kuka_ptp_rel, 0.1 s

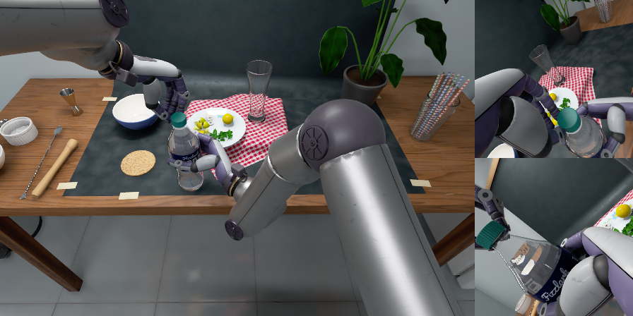R joints -29 65 115 -20 -76 77, 533 193 140, 4 100 1, 100 -4 1, 49, tips 15 20 136, 26 86 138, 5 84 137, -15 89 133. L joints -10 20 94 2 36 -29, 540 187 246, -3 -7 -100, -83 56 -2, 5, tips 18 -42 134, 24 -67 137, 5 -59 135, -13 -64 134. Camera 74 13 635, 67 5 -74, 7 -100 -1

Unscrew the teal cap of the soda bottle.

R: GRIP(34.1)
L: PTP_REL {A1 -0.19, A2 -0.24, A3 0.73, A4 -0.79, A5 -0.87, A6 0.94}
L: GRIP(0.0)
L: SET_thumb({thumb_x -5.2, thumb_y -3.4, thumb_z -1.5})
L: SET_index({index_x 0.6, index_y -3.2, index_z 1.4})
L: SET_middle({middle_x 0.0, middle_y 2.0, middle_z 0.2})
L: SET_ring({ring_x 0.3, ring_y 1.9, ring_z 0.0})
